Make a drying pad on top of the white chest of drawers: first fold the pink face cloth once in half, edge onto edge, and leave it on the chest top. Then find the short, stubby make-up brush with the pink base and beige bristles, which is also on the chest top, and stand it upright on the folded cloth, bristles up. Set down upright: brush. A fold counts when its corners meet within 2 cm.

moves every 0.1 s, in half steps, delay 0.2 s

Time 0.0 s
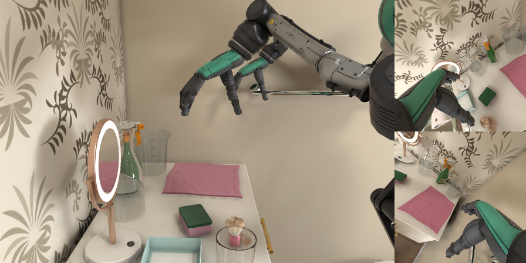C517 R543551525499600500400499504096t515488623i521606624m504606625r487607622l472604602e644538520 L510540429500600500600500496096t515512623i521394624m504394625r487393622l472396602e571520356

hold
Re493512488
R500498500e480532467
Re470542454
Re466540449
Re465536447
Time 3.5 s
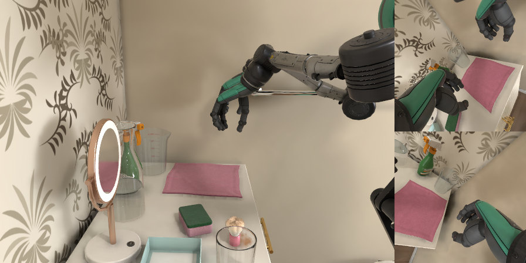C517 R530563526502600509404500529032t515523624i521570625m504570626r488571622l472573609e628550503 L526563475500600500585500447032t515477624i521430625m504430625r488429622l473427609e571512380

R500542500e500540504 L500542500e510570504
R500552500499500498500e503546501 L501552502e511576506
R500548500e501544502 L501550502500500500500e509570505
R500542500e502542504 L500542500e506562504
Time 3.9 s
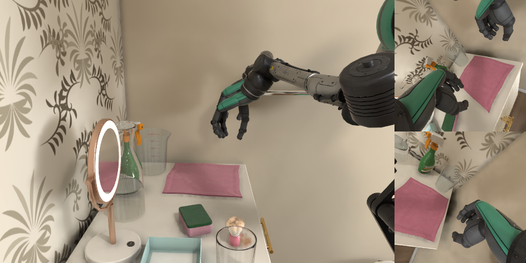C517 R530570526502600509404500529032t515523624i521570625m504570626r488571622l472573609e628556503 L527570475500600500585500447032t515477624i521430625m504430625r488429622l473427609e573523381

R500538500e502542504 L500538500e503556503
R500538500e501542502 L502540499e503556503
R500538500e499542503 L502538499e501554502
R500538500e499542503 L500538500e502554504
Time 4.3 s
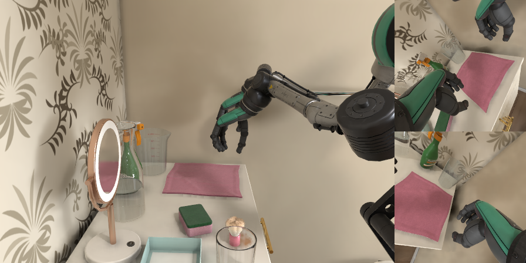C517 R530580526503600508404501529032t515523624i521570625m504570626r488571622l472573609e628565503 L526580475501600500585500447032t515477624i521430625m504430625r488429622l473427609e575538382

R500540500e501542502 L500540500e502556504
R502538499e501542502 L503540501e502556504
R502540499e502542504 L503540501e502556506
R500540500e500542504 L500540500e502558506
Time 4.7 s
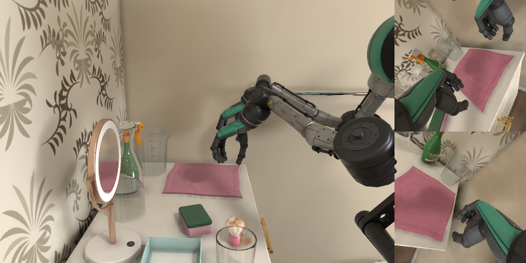C517 R530589526503600508404501529032t515523624i521570625m504570626r488571622l472573609e628575504 L526589475500600500585500447032t515477624i521430625m504430625r488429622l473427609e575550382

R500538500e499542503 L501540502e502560506
R500536500e497542503 L501538502e503560507
R500532500e498542505 L502532499e503560507
R500522500e495538509 L502522499e503556507
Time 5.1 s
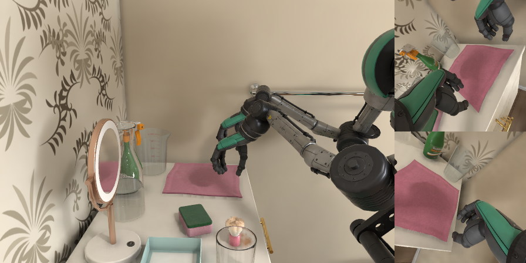C517 R530598526503600508404501529032t515523624i521570625m504570626r488571622l472573609e628584505 L527598475500600500585500447032t515477624i521430625m504430625r488429622l473427609e576563383

Re496522506 L500510500e508536510
R500500500501500502500 Le508514508
hold
L504504498
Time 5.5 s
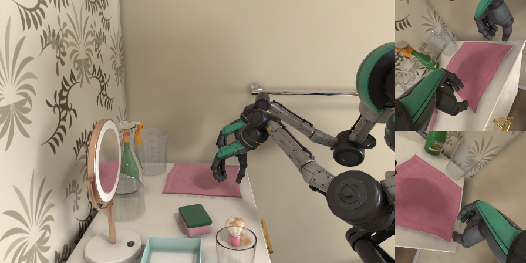C517 R530603526503600508404500529032t515523624i521570625m504570626r488571622l472573609e627591506 L526603475500600500585500448032t515477624i521430625m504430625r488429622l473427609e577574385

hold
hold
R502516499 L503514497
R508536499499500498500 L512532493498502501500
